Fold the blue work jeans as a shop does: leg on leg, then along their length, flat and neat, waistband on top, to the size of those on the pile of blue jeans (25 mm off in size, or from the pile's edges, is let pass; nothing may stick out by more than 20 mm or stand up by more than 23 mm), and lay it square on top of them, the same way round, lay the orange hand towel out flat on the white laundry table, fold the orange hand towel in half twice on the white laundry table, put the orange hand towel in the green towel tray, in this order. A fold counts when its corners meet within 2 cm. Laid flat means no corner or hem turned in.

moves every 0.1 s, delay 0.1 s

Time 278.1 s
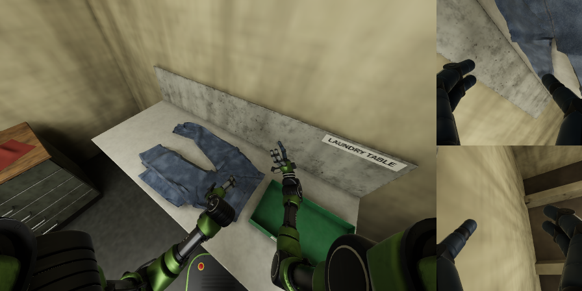C548 R575643372457431559445468423089t500446646i512553647m488553647e554656248 L503663337533546582420559499090t500554646i512447647m488447647e435656239 E500549

R496497495495499524500 L493501511498490485500
R496497494495499524500 L493501512498489484500
R497497493494499524500 L492502513498488483500
R497496492493499523500 L491502513497487482500
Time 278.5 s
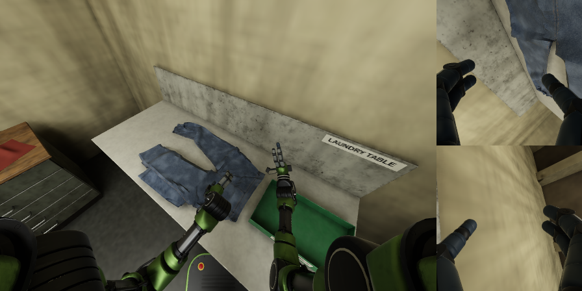C548 R574642370476425562457451425089t500446646i512553647m488553647e551656243 L501664341531543585432572489090t500554646i512447647m488447647e436656239 E500549

R497497492492500523500 L490502513497486481500
R496497492492500522500 L488502513497486480500
R497498493492501522500 L487503513496485480500
R497498493492501521500 L486503512496485480500
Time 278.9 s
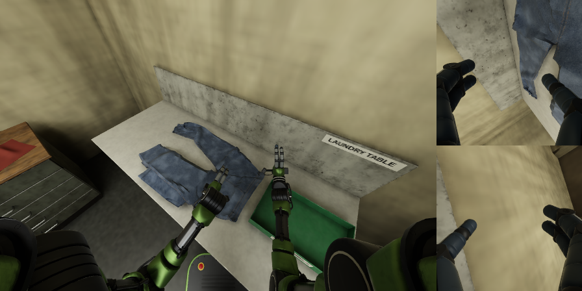C548 R573641368496427568472435429089t500446646i512553647m488553647e549656235 L498664346527540588451584477090t500554646i512447647m488447647e437656239 E500549

R497498493492502521500 L487503511496485481500
R497499493492502521500 L487502510495485481500
R497499493493503521500 L487502510494484482500
R497500492494503521500 L487501510493484482500
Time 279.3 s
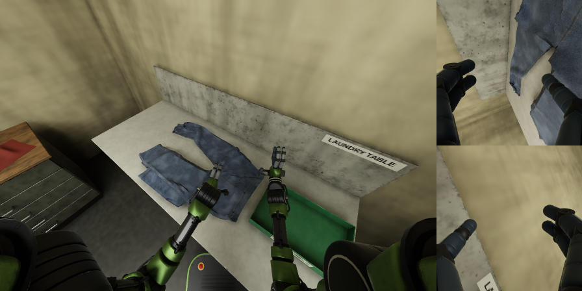C548 R573641367514435574488424436089t500446646i512553647m488553647e549656229 L493666350520539590475591466090t500554646i512447647m488447647e438656240 E500549

R497500493494504521500 L487502509493484483500
R497501493494505521500 L487502509493484483500
R497501493494505521500 L486503508493484483500
R496502493495504521500 L486502507493484484500
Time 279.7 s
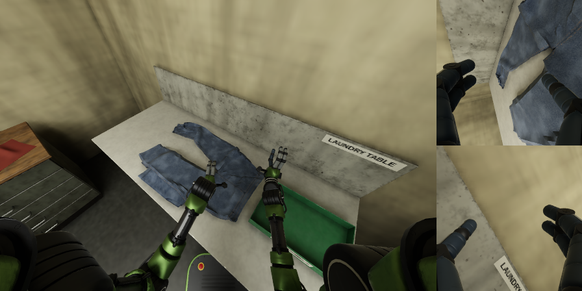C548 R572642365532446578505419441089t500446646i512553647m488553647e549655225 L488667354512543589500590457090t500554646i512447647m488447647e439656242 E500549

R497502493496504522500 L487501507493485484500
R497502494497503523500 L487500506494486486500
R497501495497502524500 L488501505494487487500
R497501495497502524500 L488501505494488488500
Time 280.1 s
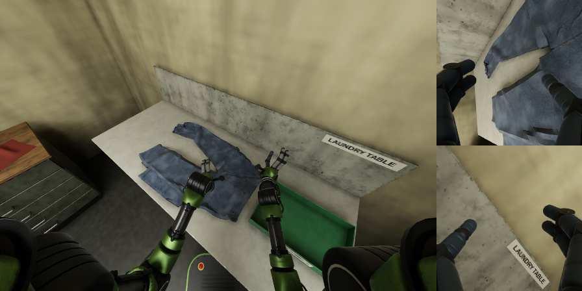C548 R571643363547459578522420445089t500446646i512553647m488553647e551655223 L484667357505549587524584452090t500554646i512447647m488447647e441656244 E500549

R497502495497502525500 L488502505494488488500
R498502495497502525500 L488502504494488488500
R498503495497502523500 L488502503494488488500
R498502496498501517500 L491502502496491491500
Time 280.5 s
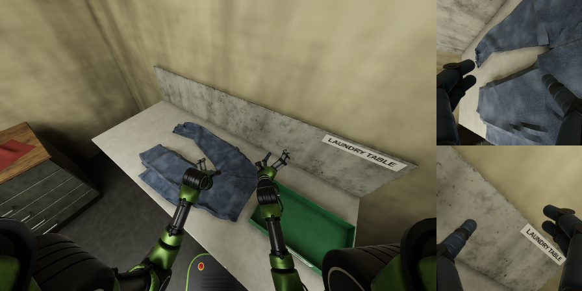C548 R571644362558477578543427446089t500446646i512553647m488553647e552655223 L480669358500555584542576450090t500554646i512447647m488447647e441656246 E500549

hold
hold
R500499499
hold
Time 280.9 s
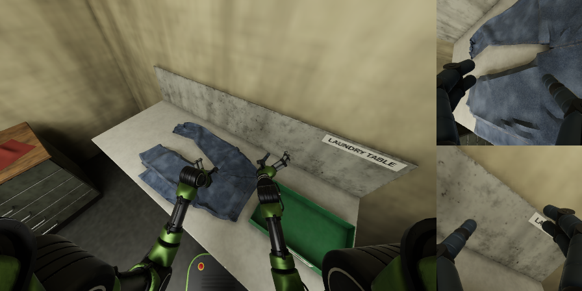C548 R570644361562487578553434447089t500446646i512553647m488553647e552655223 L477669359498558582552571451090t500554646i512447647m488447647e442656247 E500549

hold
R500500498499501507500 L496500500498496496500
R500501496498502515500 L491500502495492493500
R499502495497503522500 L487501503494489489500
R498504495496503524500 L486501504493488488500
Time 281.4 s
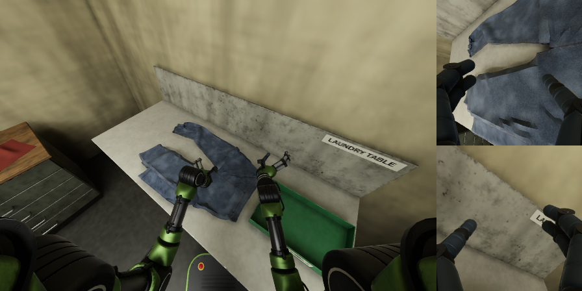C548 R571645361563491577556437447089t500446646i512553647m488553647e552655224 L476670359497560580555568452090t500554646i512447647m488447647e442656247 E500549

R498504495495503524500 L486501504493487488500
R499504495495503524500 L486501504492487488500
R499504495495503524500 L486501503492487488500
R499504495495503524500 L485502503492487487500
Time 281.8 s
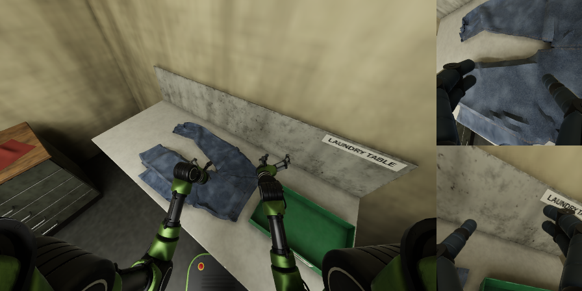C548 R570646359565512575570451447089t500446646i512553647m488553647e552655225 L472671361494567574570556456090t500554646i512447647m488447647e442656250 E500549

R499505495494503524500 L484501502492487487500
R499505495494504524500 L484501502492487487500
R500506495493504524500 L484501502492486487500
R499506495493504524500 L484503502491486487500
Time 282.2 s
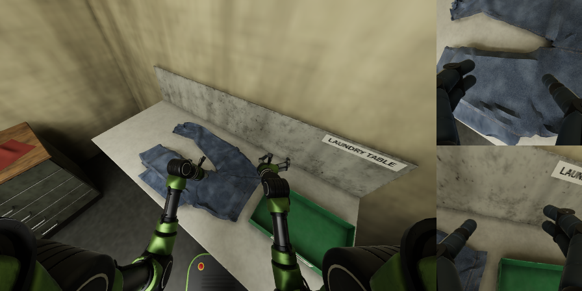C548 R570649358562534571579469447089t500446646i512553647m488553647e551655228 L467672361494574567583540462090t500554646i512447647m488447647e442656252 E500549

R500506495493503524500 L483503502491486487500
R500507495492503523500 L482503502490486487500
R500507495491503523500 L482502502490486487500
R501508496491503523500 L481502502490486486500
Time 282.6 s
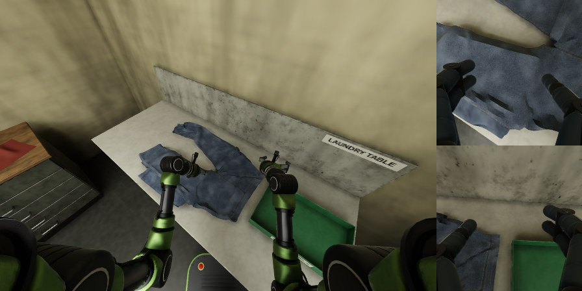C548 R570651357552555565583487445089t500446646i512553647m488553647e550656232 L461673362496582558593524473090t500554646i512447647m488447647e441655255 E500549

R501508495490503523500 L481502501489486486500
R501508495490503522500 L481502501489486486500
R501508495489503522500 L481503501488487486500
R500508496488502522500 L480504501488487486500
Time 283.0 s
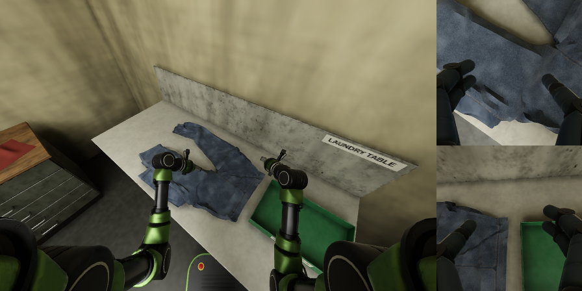C548 R570654355537573557582502443089t500446646i512553647m488553647e550656238 L456674362501588547599506486090t500554646i512447647m488447647e440655259 E500549

R501508496487501522500 L480503501488487485500
R501508496487501521500 L480503501487486485500
R502509495486500520500 L480503501487487485500
R501509495486500520500 L480502501487487485500
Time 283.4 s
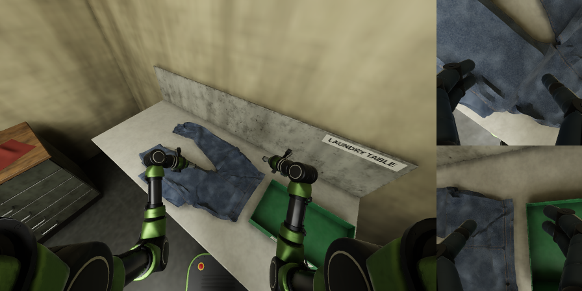C548 R570658354518587546579515440089t500446646i512553647m488553647e552656246 L450676362510593534599489502090t500554646i512447647m488447647e438654263 E500549

R502510495485499520500 L480503500487488485500
R502509496485498519500 L480503500487488486500
R502508496485498517500 L482503499488490487500
R501507497487498515500 L485502499489492489500
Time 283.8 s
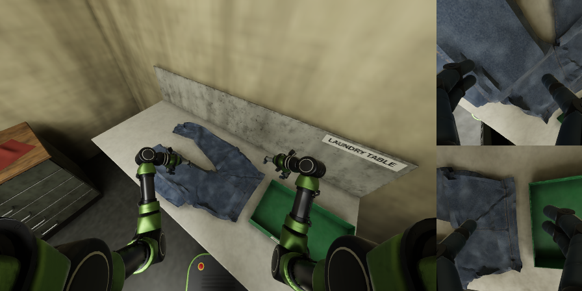C548 R570661352497595531575522438089t500446646i512553647m488553647e556655254 L444677363522595522595474518090t500554646i512447647m488447647e434653268 E500549

R500505497490498511500 L489501499491494491500
R500503497492498508500 L492501499494495493500
R500502498495499505500
R500500498
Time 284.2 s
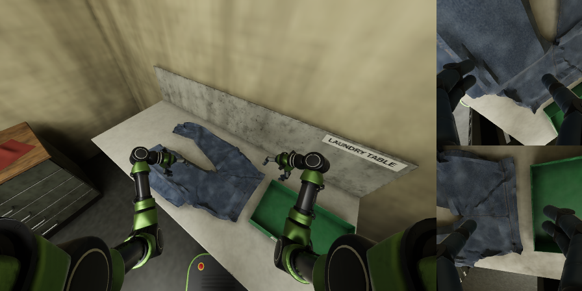C548 R570664351483597519573525437089t500446646i512553647m488553647e559654259 L440678362531594513590466529090t500554646i512447647m488447647e432652270 E500549

hold
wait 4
R501500499
R501501499
hold
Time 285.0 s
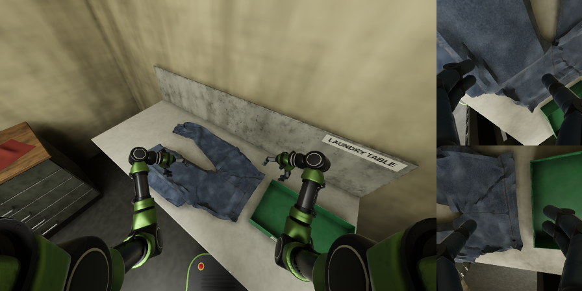C548 R570664351481597516573525436089t500446646i512553647m488553647e560654260 L439678362532594513589465531090t500554646i512447647m488447647e431652271 E500549

hold
hold
hold
B501502499
B503507497
